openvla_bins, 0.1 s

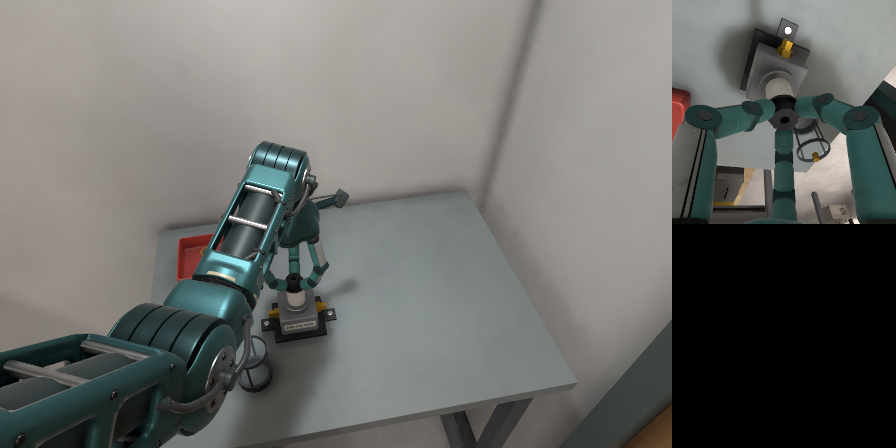R -68 86 755, 2 82 57, 3 57 -82, 24, tips 0 -18 150, 18 10 152, -19 11 152. Base. Camera 716, -1 -71 -71

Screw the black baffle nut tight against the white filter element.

128 128 128 130 102 104 63 128 124 129 130 129 128 126 129 128 128 128 128
